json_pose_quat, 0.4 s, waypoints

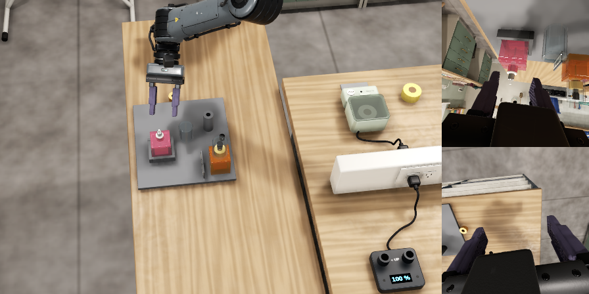R 463 17 260, 0 0 -100, 0 -100 0, 94. L 393 392 121, 22 71 -67, -95 30 0, 48. Base. Camera 491 1451 1474, -13 -56 -82, -98 21 1
{"right": {"position": [0.463, 0.017, 0.260], "rotation": [0.000, -1.000, 0.000, 0.000], "gripper": 0.094}, "left": {"position": [0.393, 0.392, 0.121], "rotation": [0.325, -0.541, 0.738, 0.240], "gripper": 0.048}, "base": [0.000, 0.000, 0.000]}

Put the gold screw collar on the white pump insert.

{"left": {"position": [0.362, 0.304, 0.089], "rotation": [0.132, -0.631, 0.757, 0.109]}}
